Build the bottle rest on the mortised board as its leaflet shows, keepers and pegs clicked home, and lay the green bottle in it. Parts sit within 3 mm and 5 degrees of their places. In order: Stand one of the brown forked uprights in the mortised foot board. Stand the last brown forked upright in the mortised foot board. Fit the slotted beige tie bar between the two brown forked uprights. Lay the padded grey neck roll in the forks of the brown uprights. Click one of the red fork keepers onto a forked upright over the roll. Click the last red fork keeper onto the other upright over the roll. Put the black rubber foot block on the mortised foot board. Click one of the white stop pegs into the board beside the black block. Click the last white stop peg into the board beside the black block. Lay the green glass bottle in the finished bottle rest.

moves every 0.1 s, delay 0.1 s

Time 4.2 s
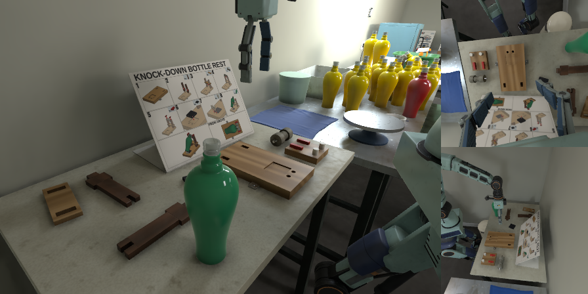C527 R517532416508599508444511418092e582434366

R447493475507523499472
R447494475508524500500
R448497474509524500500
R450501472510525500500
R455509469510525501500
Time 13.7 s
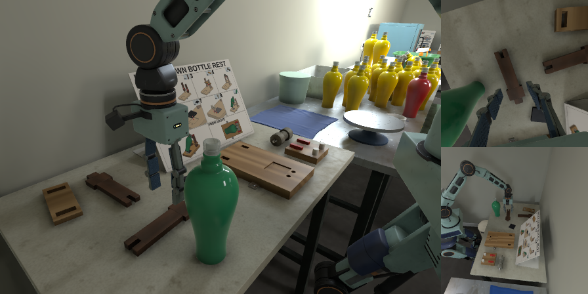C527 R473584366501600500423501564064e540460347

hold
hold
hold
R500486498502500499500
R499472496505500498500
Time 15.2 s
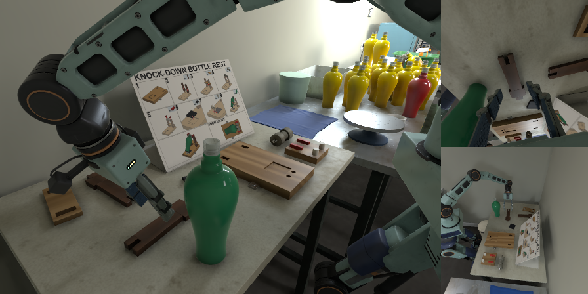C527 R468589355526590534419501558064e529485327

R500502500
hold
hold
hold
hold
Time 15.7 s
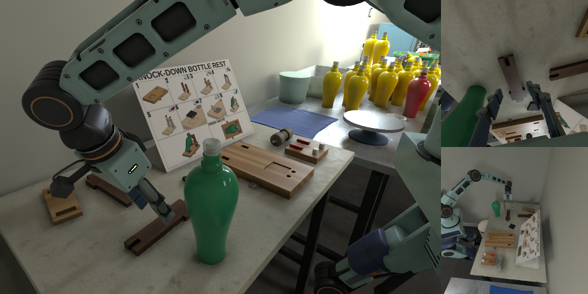C527 R468589355525591534419500558064e529485327

R503511505
R506523509
R505526508499500500500
R502521503
R500512500
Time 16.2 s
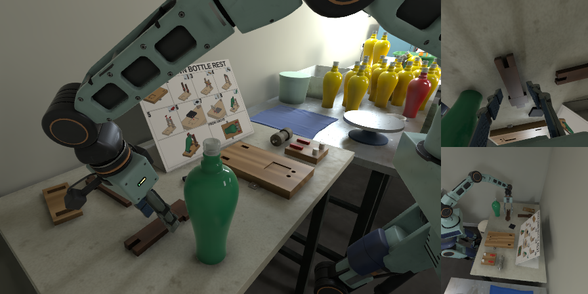C527 R470599358525591533419501558064e527489327

hold
hold
hold
R500500500500500500465
hold
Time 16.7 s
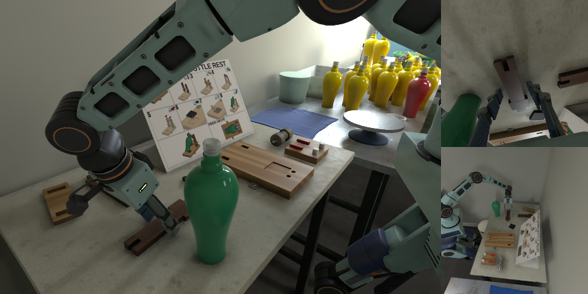C527 R470600358525591533419501558062e527489327

hold
hold
hold
hold
hold
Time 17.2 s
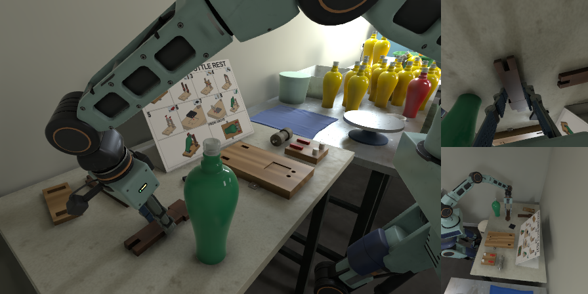C527 R470600358525591534419501558039e527489327

hold
R501486502
R502472505499500501500
R509466516494500505500
R517468529489501508500
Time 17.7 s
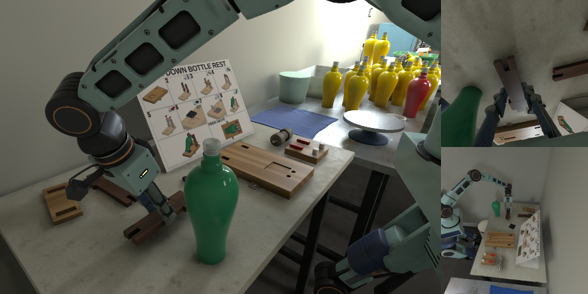C527 R472591361522593530419500558039e531479329

R522471539485501510500
R524474543483501512500
R525476545483501512500
R525476545483501512500
R525477545483501512500
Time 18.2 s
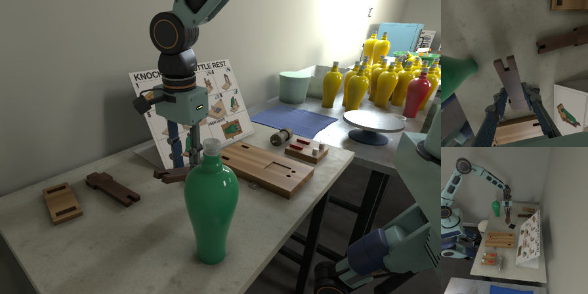C527 R486576384498600501420498560039e550451356

R525479546483500512500
R526482546482500512500
R527485548481501513500
R527488548481501513500e525504555
R526490548481500513500e521512555
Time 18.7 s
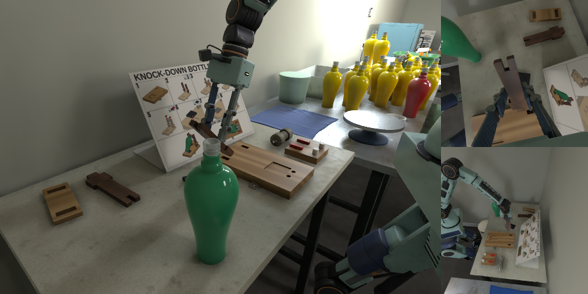C527 R501567409472591469422497562039e568445384

R526493549481500513500e517520556
R528496550481501513500
R528498550481501513500
R528499550481500514500
R527500549481500513500
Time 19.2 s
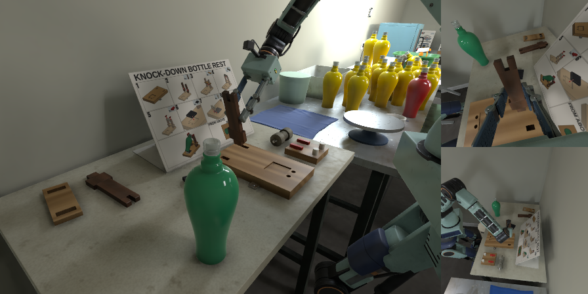C527 R517564436451564441423498563039e579462415

R525502545482501512500
R519509532487501509500
R511514518492500505500
R504512507496500502500
R501506502
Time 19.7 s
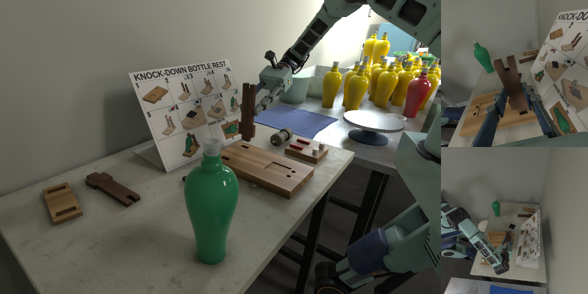C527 R526568451442542430423500564039e587485432

R500502500
hold
hold
hold
hold
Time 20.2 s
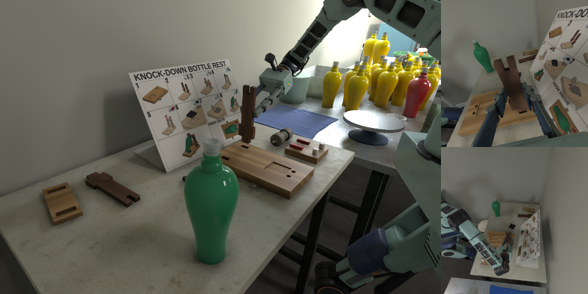C527 R526568451442542431423500564039e587485432

hold
hold
R499505500499500501500
R498510500498500501500
R498510501
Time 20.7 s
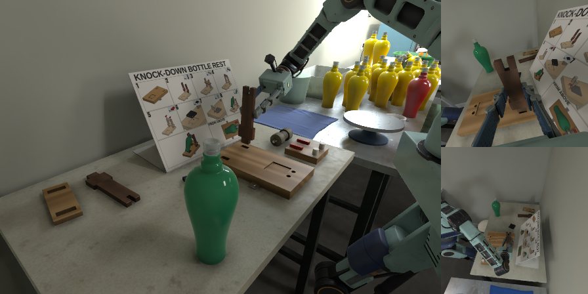C527 R526570451441541430423500564039e587488433

R500509500
R500509500
R500512500
R500513500
R500512500
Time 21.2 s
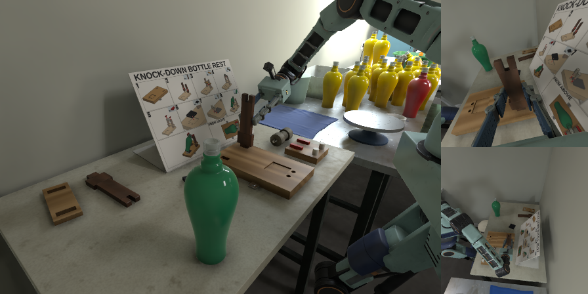C527 R526576451441540430423500564039e586492435

R500507500
hold
R500503500
hold
hold
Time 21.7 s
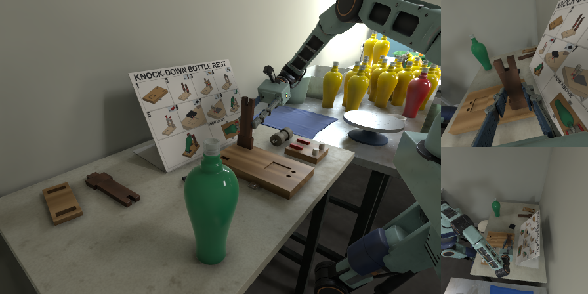C527 R526577451441540430423500564039e586493435

R500503500500500500523
hold
hold
hold
hold
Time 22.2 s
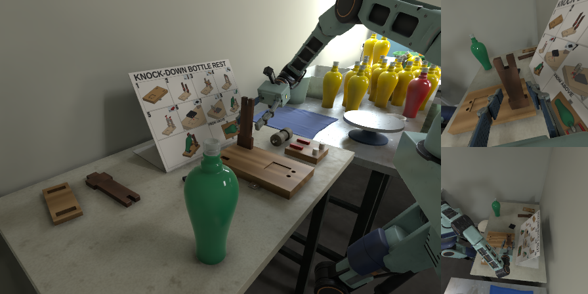C527 R526578451441540430423500564062e586494435

hold
hold
hold
hold
R507492510500500500505
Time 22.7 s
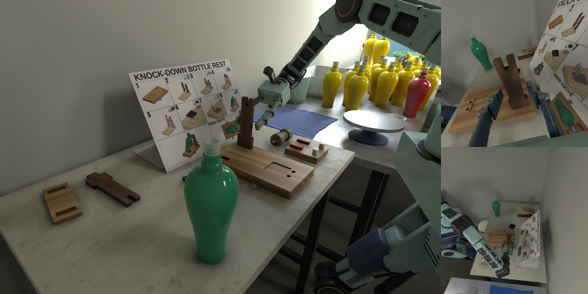C527 R526578451441540430423500564062e586494435

R514482519
R514467517501500500500
R507454509501499500497
R501444503502499500500
R497443498503499501500
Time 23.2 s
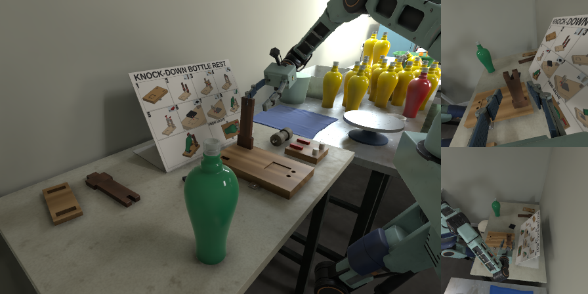C527 R531558458442542430423499564064e590484432

R489446490507498503500
R479451483512496505500
R469462475519494507500
R463476470523493508500
R460486468525491508500
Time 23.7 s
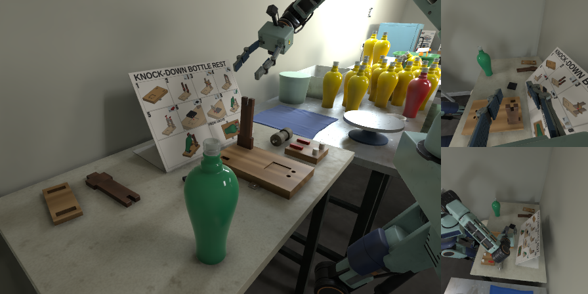C527 R517535447442555440419474554064e587459415

R460494468525490507500
R460499469525490506500
R460500469525489506500
R459499468525488505500
R460500468525488504500
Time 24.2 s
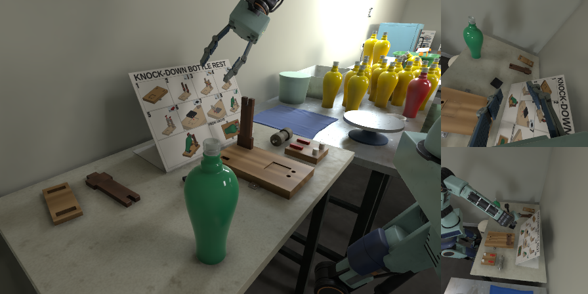C527 R494534431447574460416449516064e581445396

R460500468525487503500
R460500468525487502500
R459501468524486501500
R459504468524486500500
R460511469523486499500
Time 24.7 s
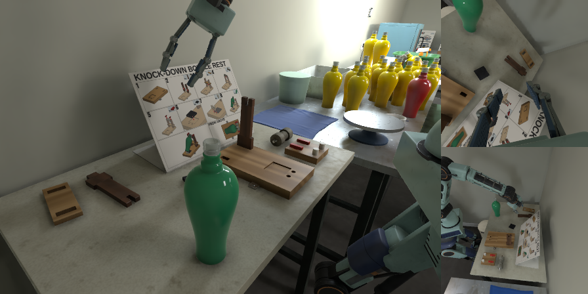C527 R471535414453587484418451470064e573441381

R460518468523485498500
R462528471522486498500
R465536473520487497500
R470544477517489497500
R476550481514491497500
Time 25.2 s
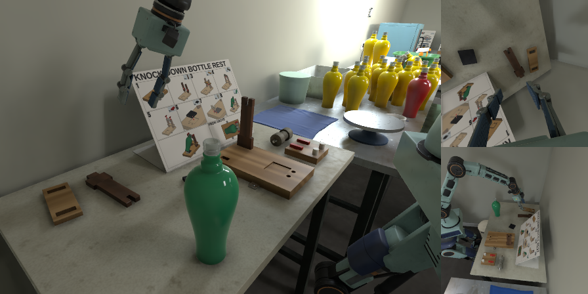C527 R451551399460591508429475434064e554449369

R480554484512492497500
R482554487511493497500
R483555488510494497500
R484553488509495497500
R488543491508496498500
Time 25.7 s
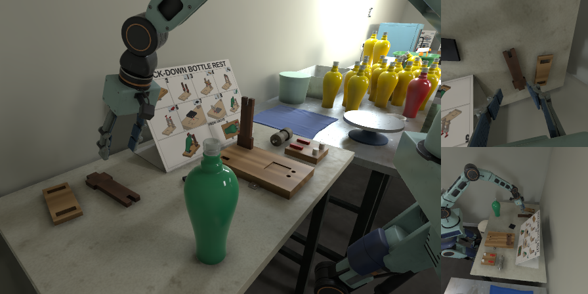C527 R440580391465591520439494421064e535467359

R492531494506497499500
R496518498503498499500
R499508500
R501503501
hold
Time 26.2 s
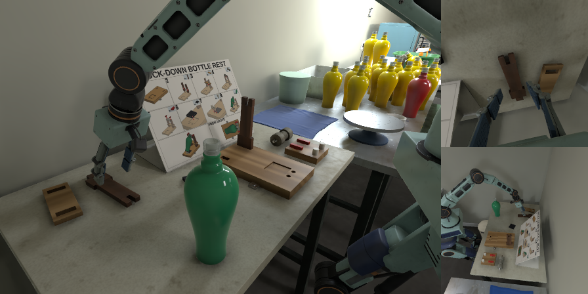C527 R437589389465591524441499419064e531474355

hold
hold
hold
hold
hold
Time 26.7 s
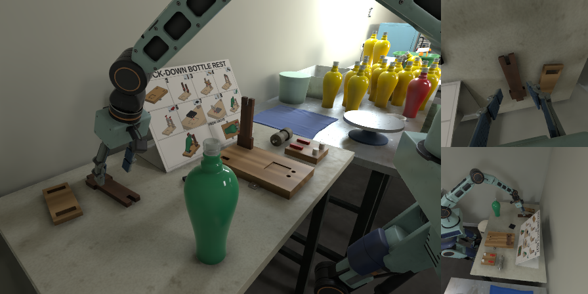C527 R437589389465591524441499419064e531474355

hold
hold
R496512503
R491524505
R492528504
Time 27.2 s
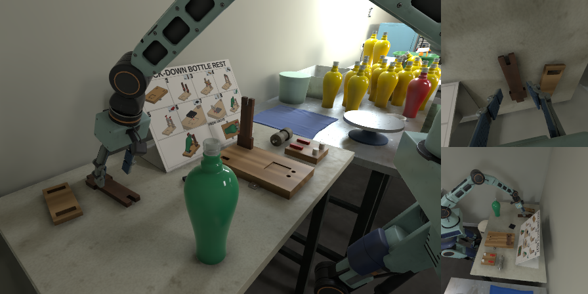C527 R436595390466591524441500419064e528478356

R497522500
R500512499
hold
hold
hold
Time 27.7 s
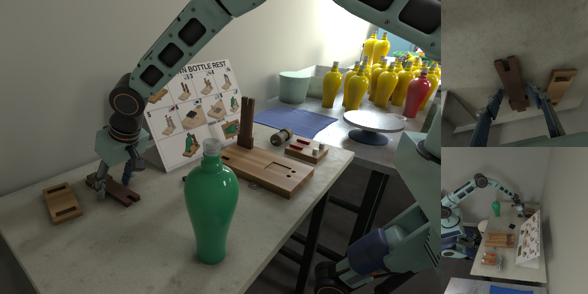C527 R435601390466591524441499419064e526483356

hold
hold
R500500500500501500465
hold
hold
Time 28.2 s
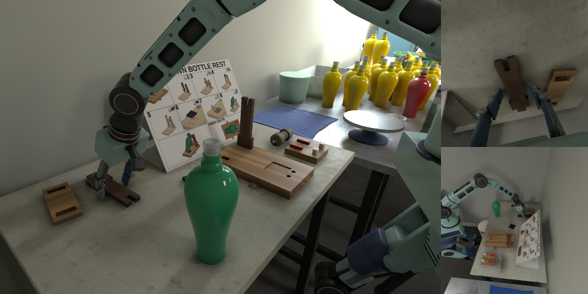C527 R435601390466591524441499420058e526483356

hold
hold
hold
hold
hold
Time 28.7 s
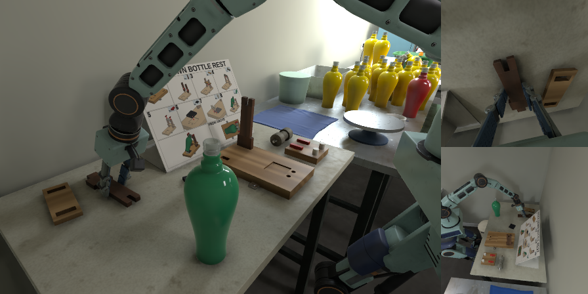C527 R435601390466591525441499420039e526483356

hold
hold
R501485501501499499500
R504469502502498497500
R513457507506494492500
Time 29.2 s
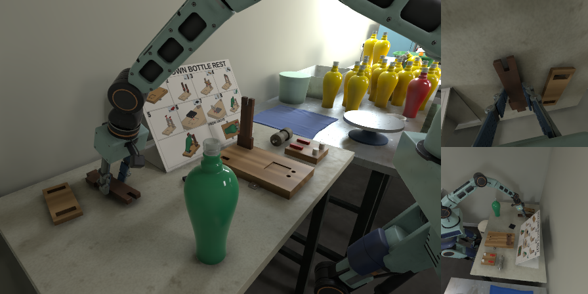C527 R436594391467591525442502419039e528479356

R522454512510489486500
R528454515513486482500
R532457517514485479500
R532460518513485477500
R532460518511485476500
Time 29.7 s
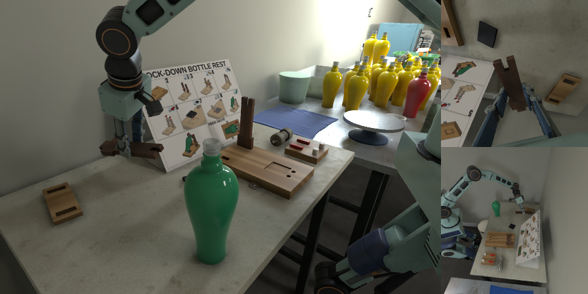C527 R451570398490592539471534411039e535467354

R532464517510485476500
R533470517510485476500
R533476517509485475500
R532482517508486474500
R532489518507486473500
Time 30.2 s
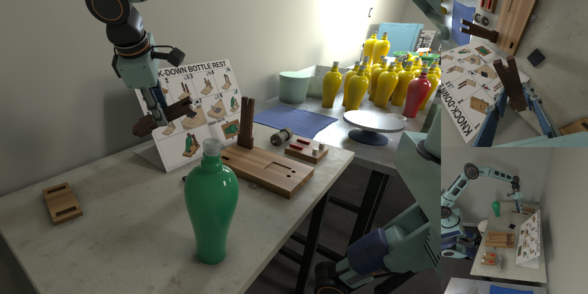C527 R469555407518583553517550415039e537464354

R532496517505487473500
R532503517504488473500
R532508517504488473500
R532512517503489472500
R531515516501490472500
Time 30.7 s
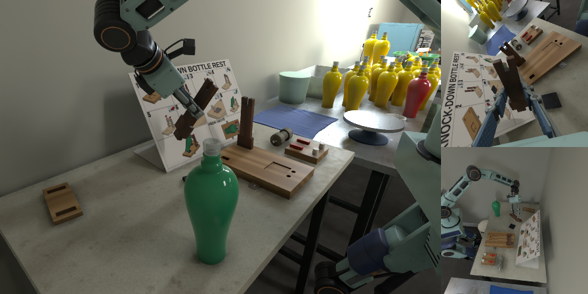C527 R487556416542564564559534427039e533469354

R532517516500491472500
R530517516500492473500
R523519512500494479500
R514520508500497487500
R508514504500499493500
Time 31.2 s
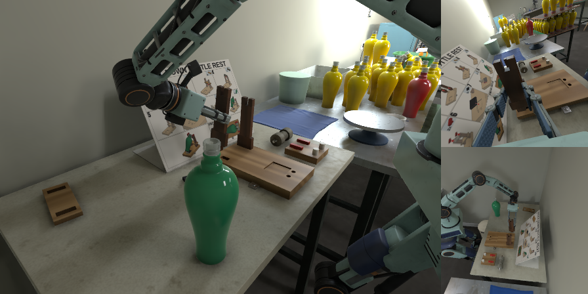C527 R501567422557544569576502435039e527480355

R502506501
R500502500
hold
hold
hold
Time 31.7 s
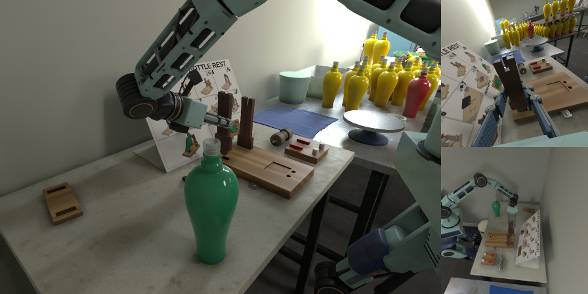C527 R502568423558543569576501435039e526482355

hold
hold
hold
R503504502500500499500
R505508504
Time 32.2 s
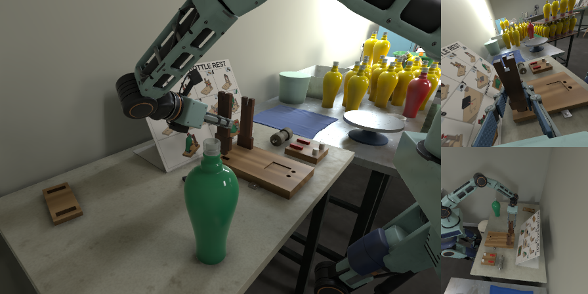C527 R502569423558543569576501435039e526482355

R505509504499500499500
R503508503
R501508501
R500508500
R500509500
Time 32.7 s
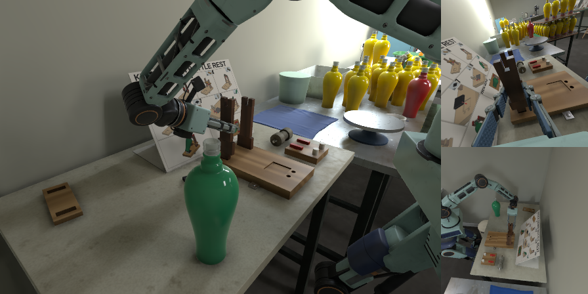C527 R504573424559543569576499435039e525484356

R500514500
R500519500
R500522500498499501500
R500519500
hold
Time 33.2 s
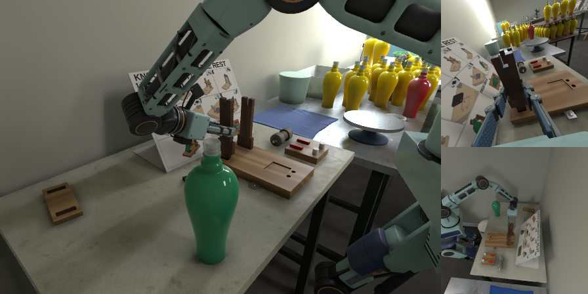C527 R503576424559540570577500436039e524488356

R501512500
hold
hold
R501514500
R501516500
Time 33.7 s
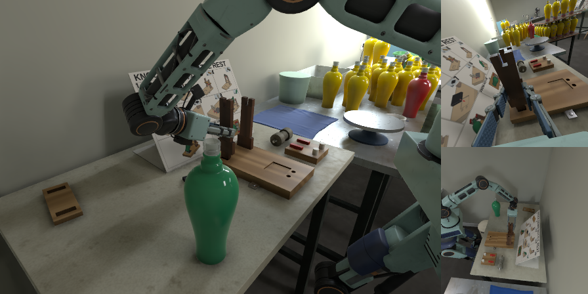C527 R504576424559540570577500436039e524488356

hold
hold
hold
hold
hold
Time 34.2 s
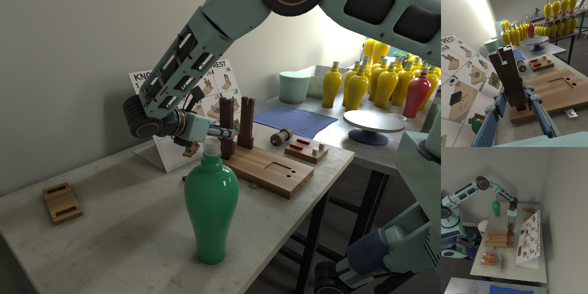C527 R504577424559540570577500436039e524489356

R501503500498500501500
R501495500
R501490499498500501500
R500489499498500502500
R500494499498500501500
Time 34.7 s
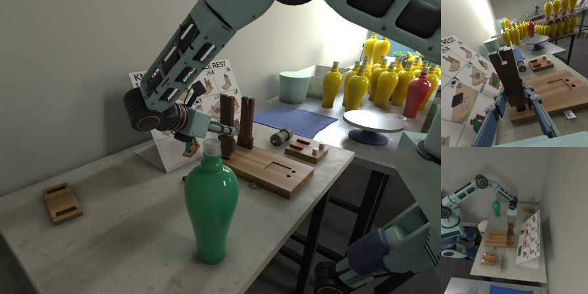C527 R504574424558544569577500436039e526484356

R499497500498500501500
hold
R500499500
hold
hold
